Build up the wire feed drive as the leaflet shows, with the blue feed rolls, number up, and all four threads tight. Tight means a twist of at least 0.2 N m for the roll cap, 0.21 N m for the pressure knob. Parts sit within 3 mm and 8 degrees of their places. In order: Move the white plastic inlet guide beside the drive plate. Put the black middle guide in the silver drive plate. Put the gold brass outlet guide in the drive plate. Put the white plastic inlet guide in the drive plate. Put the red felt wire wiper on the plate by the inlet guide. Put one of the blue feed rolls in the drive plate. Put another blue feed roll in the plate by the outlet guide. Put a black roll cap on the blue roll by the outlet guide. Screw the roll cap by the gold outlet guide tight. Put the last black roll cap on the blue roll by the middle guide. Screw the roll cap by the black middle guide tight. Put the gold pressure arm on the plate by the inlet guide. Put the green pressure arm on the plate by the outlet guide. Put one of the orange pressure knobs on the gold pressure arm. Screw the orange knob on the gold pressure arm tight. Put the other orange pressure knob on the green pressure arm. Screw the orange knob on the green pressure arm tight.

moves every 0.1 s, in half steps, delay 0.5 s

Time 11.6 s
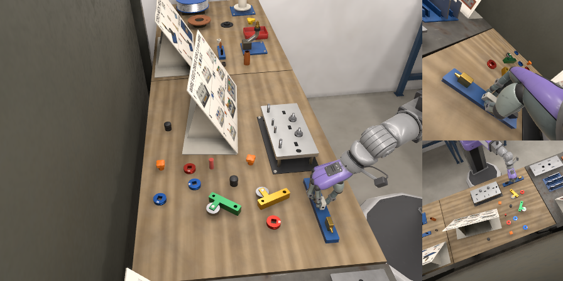C542 R571701406500600500400500492012t515532622i524559622m506560623r491531578l481532570e621648424

Rr500499496l501499496
Rr500499496l501499496
Rr500499496l500499496
Rr500499496
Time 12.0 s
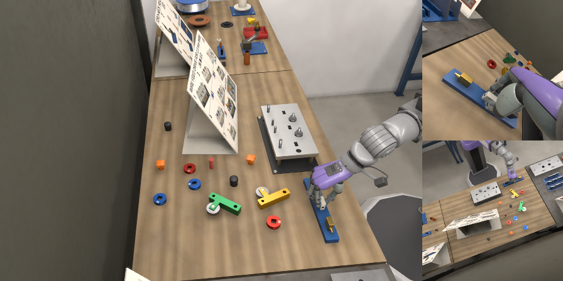C542 R571701406500600500400500492008t515536621i524559622m506559623r492530575l483531567e621648424

Rr500499496l500500498
Rr500499496
hold
R502490501r500500497l500501499
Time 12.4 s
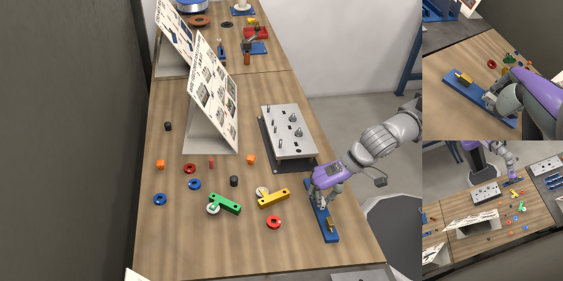C542 R571701406500600500400500492008t515536621i524558622m506559623r492529571l484530561e621648424

R502482501
R501468503
R498458503
R499448506r500501498
R499442509
